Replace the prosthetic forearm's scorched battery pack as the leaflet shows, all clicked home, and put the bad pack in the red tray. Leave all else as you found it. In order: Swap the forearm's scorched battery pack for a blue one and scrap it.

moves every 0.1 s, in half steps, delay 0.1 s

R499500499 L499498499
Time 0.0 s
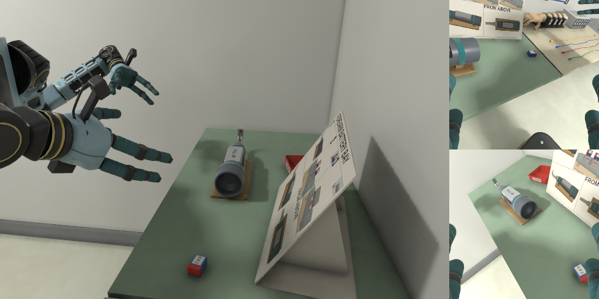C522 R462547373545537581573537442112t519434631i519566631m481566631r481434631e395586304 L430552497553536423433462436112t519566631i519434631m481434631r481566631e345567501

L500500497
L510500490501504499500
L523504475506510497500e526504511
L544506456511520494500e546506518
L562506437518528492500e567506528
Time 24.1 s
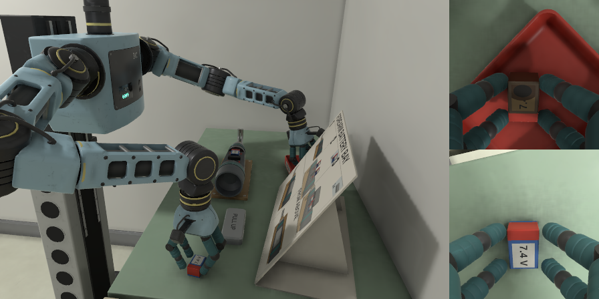C522 R486615384500600500405500531028t519479631i519522631m481523631r481478631e423540345 L570614503530595492431516429026t518521631i519478631m481478631r481521631e490553550

Rt500504500i500496500m500495500r500506500 Lt500507500i500494500m500494500r500507500
Rt500499500i500501500m500498500r500501500 L499486501t500504500i500496500m500496500r500505500
Rt500509497i500486495m500486495r500515494 L499466501r500502500
R499488501500498500500t500519492i500472487m500472487r500529486 L497436503503500500500
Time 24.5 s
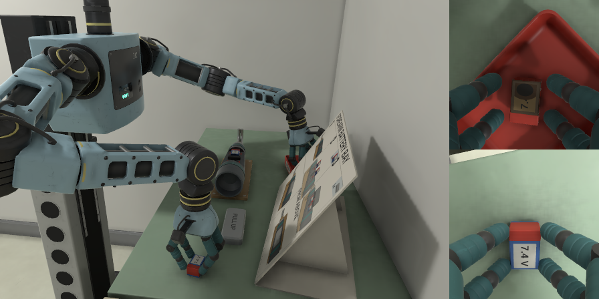C522 R486615384500600500405500530024t519481631i519521631m481520631r481481631e423540345 L570612503530595492431516429038t518527631i519473631m481473631r481527631e490553551

R497470500500494500500t500526487i500463479m500462478r500538477 L496406504506498497500
R497448500500482497500t500524488r500537478 L484390517508498497500
R497432503500462494500 L469390542510498495500
R499424507500444494500 L450408568510498495500
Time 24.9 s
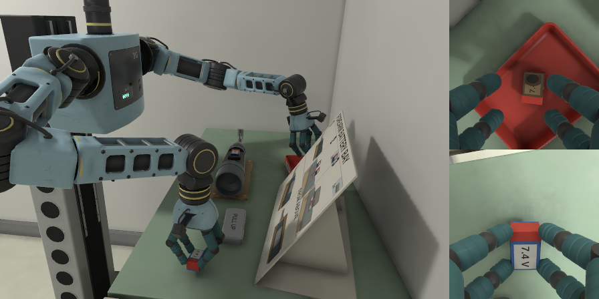C522 R486609384501600500402501521020t519483630i519520630m481519631r481483631e421537344 L568596505532595495432520430038t518527631i519473631m481473631r481527631e490547555

R500424514500434494500 L436430591508498497500
R502430524498430493500 L428450603510498498500
R505438535498428493500 L424460610510498498500
R508442549497428492500 L420466611510498498500
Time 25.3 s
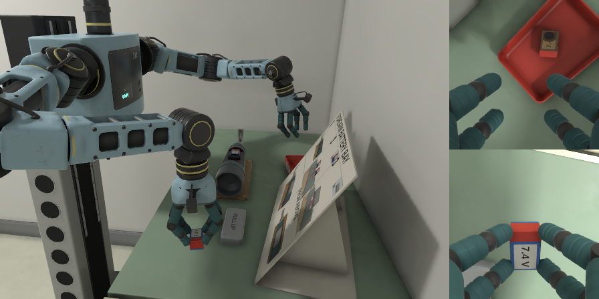C522 R486597387505600501402505483020t519483630i519520630m481519631r481483631e420535344 L558586520535594500433525430038t518527631i519473631m481473631r481527631e482543571

R510448562497428492500e537510505 L420470611510498498500
R512452575497428492500e555516511 L420470611510498498500
R515458586496428493500 L420470611508498500500
R515464589496428493500 L421470613508498500500
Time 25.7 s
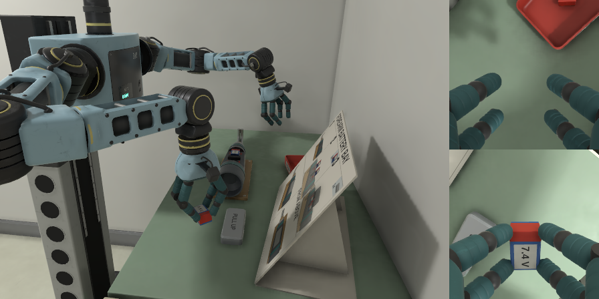C522 R488589398509600501417508445020t519483630i519520630m481519631r481483631e428537345 L545581538537593505434530431038t518527631i519473631m481473631r481527631e468538586

R515468586494428492500 L421470613510498498500
R514472582494428492500 L427472601510498498500
R514476579493428490500 L439476582
R514480579493428490500 L456482558
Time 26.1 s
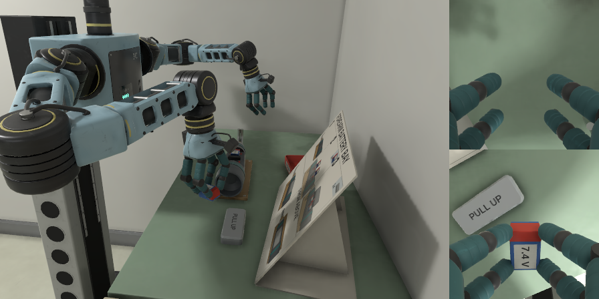C522 R492584413513599502450508414020t519483630i519520630m481519631r481483631e440541349 L533576556539592510436535432038t518527631i519473631m481473631r481527631e451531595

R515482580493430490500
R515484586493430493500 L489496514501500501500
R517484590491430497500
R517484596490428502500
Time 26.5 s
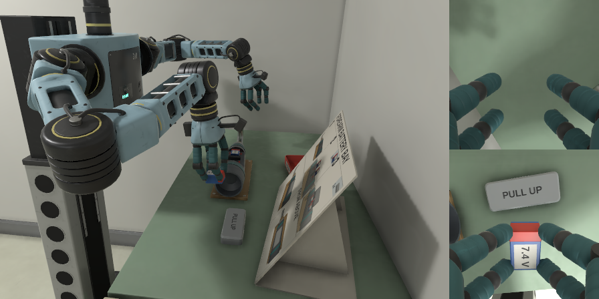C522 R495582427515599503488504401020t519483630i519520630m481519631r481483631e453544357 L531575559538592511435535432038t518527631i519473631m481473631r481527631e447529596

R518486600489428503500
R520488604490428505500t500522490i500463479m500463478e587488585
R520492607490428505500e582474588
R519494608492428503500e575466593
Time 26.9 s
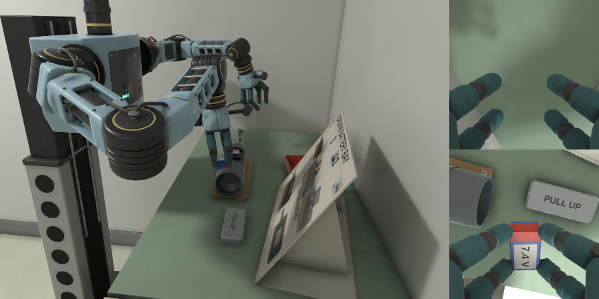C522 R498580442511599502523499403020t519483630i519519630m481519631r481483631e468543371 L531575559538592511435535432038t518527631i519473631m481473631r481527631e447528596

R519496608493428504500e565474594
R520496607493428504500
R520498604495428506500 L497498497
R520500601496430504500
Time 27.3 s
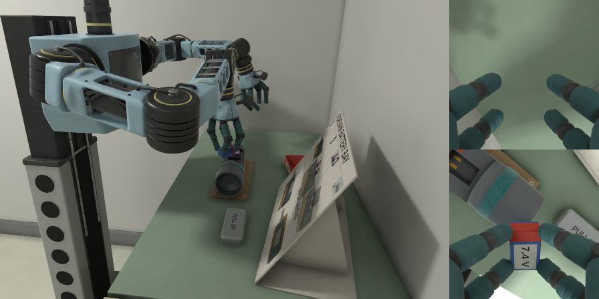C522 R501580460507600500560496420020t519483630i519519630m481519631r481483631e478539387 L531576559538592511435535432038t518527631i519473631m481473631r481527631e447528596

R520500601497430506500
R518506597497428506500
R517516587499428504500
R513528570499428504500
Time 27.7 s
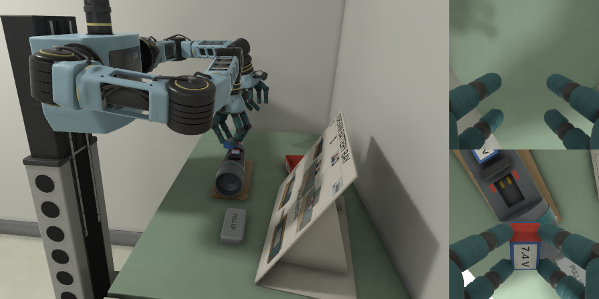C522 R505581476503600499587497451020t519483630i519519630m481519631r481483631e483537403 L531576559538592511435535432038t518527631i519473631m481473631r481527631e447528596

R510542551500430506500
R505550530502442504500
R503558514503460503500
R500560503501478501500
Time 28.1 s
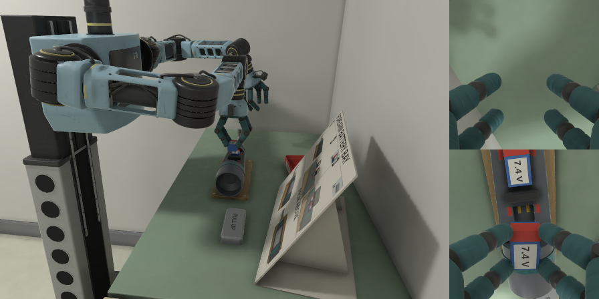C522 R506590483500600500599500484020t519483630i519519630m481519631r481483631e483539410 L531576559538592511435535432038t518527631i519473631m481473631r481527631e447528596

R499558499
R497548497
R499528499
R499512499501500499500
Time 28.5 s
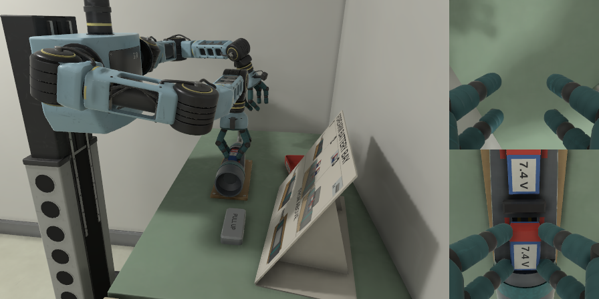C522 R506597483500600500599500487020t519483630i519519630m481519631r481483631e482542411 L531576559538592511435535432038t518527631i519473631m481473631r481527631e447528596

hold
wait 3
R497500497
R496500496m500462477r500535479 L497498497
hold
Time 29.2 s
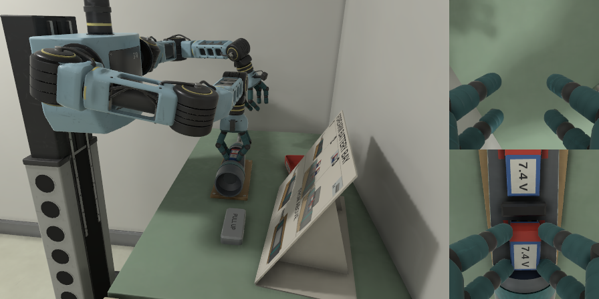C522 R506597483500600500599500487020t519483630i519519630m481519631r481483631e482543410 L531576559538592511435535432038t518527631i519473631m481473631r481527631e447528596

hold
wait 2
R499500499
R497504497500498497500
R496508499500498494500
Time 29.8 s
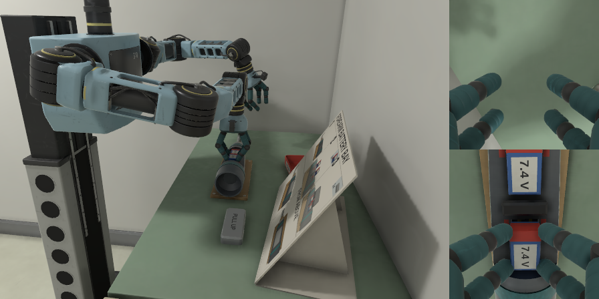C522 R506598483500600500599500487020t519483630i519519630m481519631r481483631e482543410 L531576559538592511435535432038t518527631i519473631m481473631r481527631e447528596

R496512499
R497512500
R499514499
R499514499
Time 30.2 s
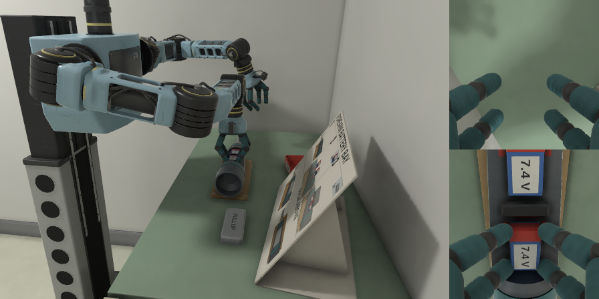C522 R506600483502600500599498488020t519483630i519519630m481519631r481483631e482543410 L531576559538592511435535432038t518527631i519473631m481473631r481527631e447528596

R497514497
R497514497
R497518497
R497522497
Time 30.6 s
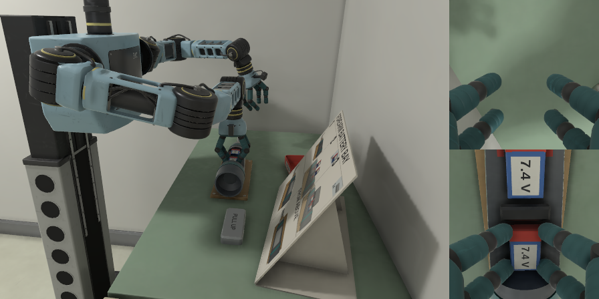C522 R506601483503600500599497488020t519483630i519519630m481519631r481483630e482544410 L531575559538592511435535432038t518527631i519473631m481473631r481527631e447528596

R499526499t500523489i500464480m500463479r500536479
R497530497
R499500499
hold
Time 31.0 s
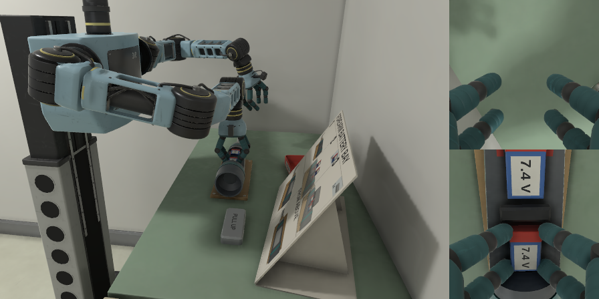C522 R506601483503600500599497488020t519483629i519520630m481519631r481483630e482544410 L531575559538592511435535432038t518527631i519473631m481473631r481527631e447528596

hold
hold
hold
hold
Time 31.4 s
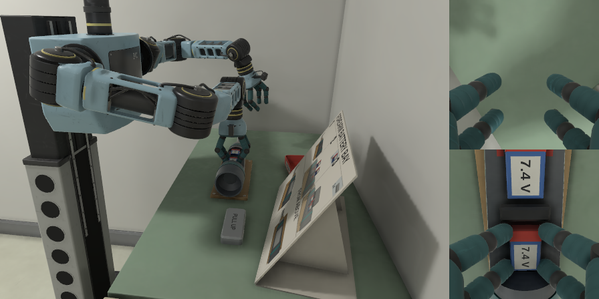C522 R506601483503600500599497488020t519483629i519520630m481519631r481483630e482544410 L531576559538592511435535432038t518527631i519473631m481473631r481527631e447528596

R497504497t500517493i500471487m500471486r500528486
Rt500506498i500490497m500489497r500510497
Rt500499500i500501500m500501500r500499500
Rt500497500i500503500m500503500r500497500
Rt500495500i500504500m500505500r500495500
R499500499t500489501i500510500m500509500r500488500
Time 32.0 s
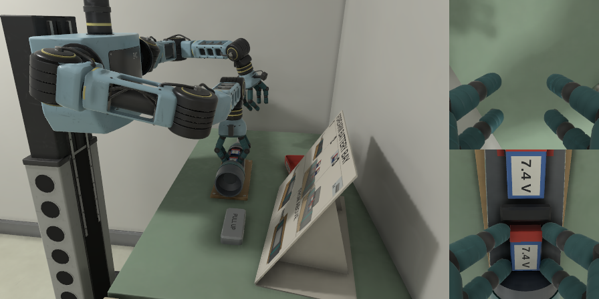C522 R506601483502600500599498488027t519480630i519523631m481523631r481480630e482544410 L531576559538592511435535432038t518527631i519473631m481473631r481527631e447528596

R499478499r500487500
R497450497i500505500m500505500r500487501
R495418487500500494500r500495500
R494404472501500490500r500500501
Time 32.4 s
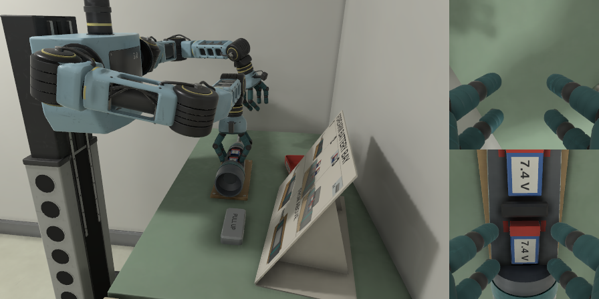C522 R506595483503600500599497488044t519471631i519530631m481530631r481468631e482541409 L531576559538592511435535432038t518527631i519473631m481473631r481527631e447528596

R490416438501500484500r500502500
R487440403502500480500r500502500
R484468375502500480500
R482488362501500482500
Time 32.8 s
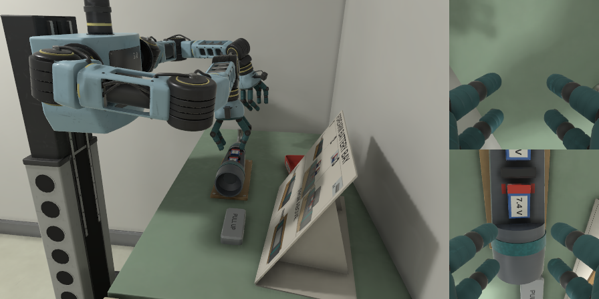C522 R504584468515599502598485488044t519470631i519530631m481530631r481469631e481536395 L531576559538592511435535432038t518527631i519473631m481473631r481527631e447528596

R480502358501500484500
R480510358501500484500
R482520359501502484500
R482532362500502483500
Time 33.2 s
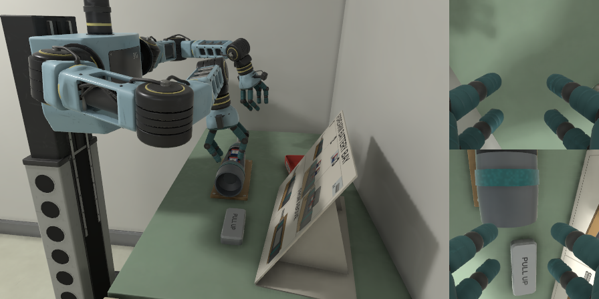C522 R502585448523597503597477487044t519470631i519530631m481530631r481469631e470536372 L531576559538592511435535432038t518527631i519473631m481473631r481527631e447528596

R482554373501502482500
R483570387501500479500
R485572411501500482500
R488562434500500486500
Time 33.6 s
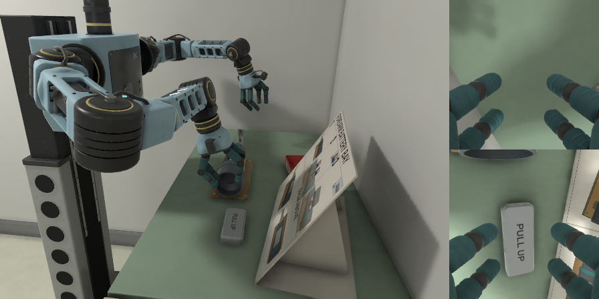C522 R500594429534594504593467487044t519470631i519530631m481530631r481470631e453539356 L531575559538592511435535432038t518527631i519473631m481473631r481527631e447528596

R492540462
R494522480
hold
R497502497
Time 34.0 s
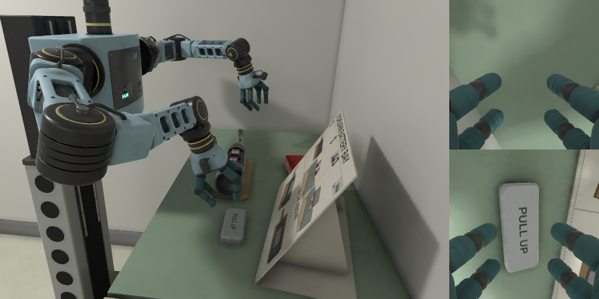C522 R500600424537593504592464487044t519470631i519530631m481530631r481470631e448540353 L531576559538592511435535432038t518527631i519473631m481473631r481527631e447528596

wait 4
R500500500
hold
hold
hold
R504508498500500508500t500493500i500506500m500506500r500494500
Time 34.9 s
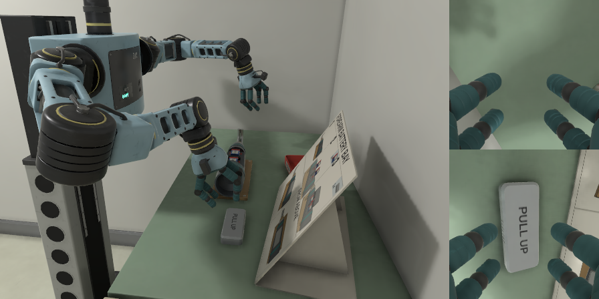C522 R500600424537593503592464487044t519470631i519530631m481530631r481470631e448540353 L531576559538592511435535432038t518527631i519473631m481473631r481527631e447528596

R510518495499500518500t500490500i500510500m500510500r500490500
R518530492498500531500r500491500
R525538491495500540500
R527544489496500545500
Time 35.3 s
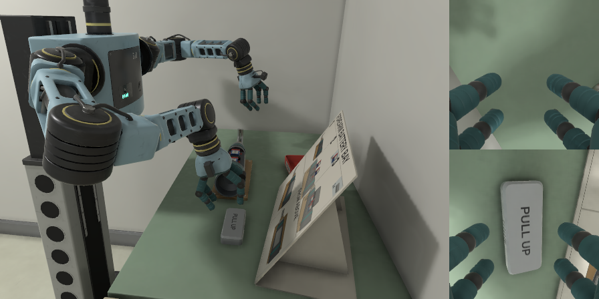C522 R502603423526596503596474487061t519461631i519539631m481538631r481461631e452541356 L531575559538592511435535432038t518527631i519473631m481473631r481527631e447528596

R527546489496500545500
R518544492497500535500
R513542495498500523500
R506542497
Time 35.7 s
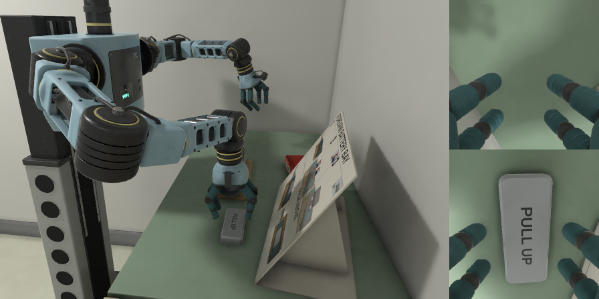C522 R505611422503600500599497487063t519461631i519540631m481540631r481460631e459543362 L531576559538592511435535432038t518527631i519473631m481473631r481527631e447528596

R501542499
R499532499
hold
hold
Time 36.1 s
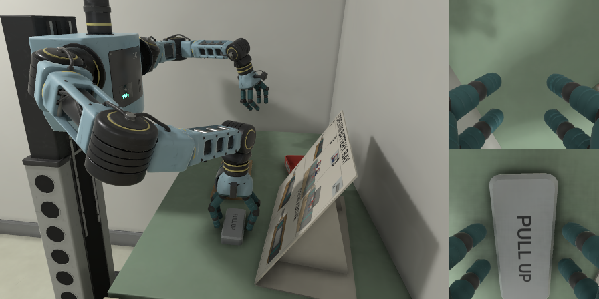C522 R506617422500600500599500487063t519461631i519540631m481540631r481460631e460545363 L531576559538592511435535432038t518527631i519473631m481473631r481527631e447528596

hold
hold
R498500496t500505500i500495500m500495500r500505500
R498502496
Rt500505500i500495500m500495500r500505500
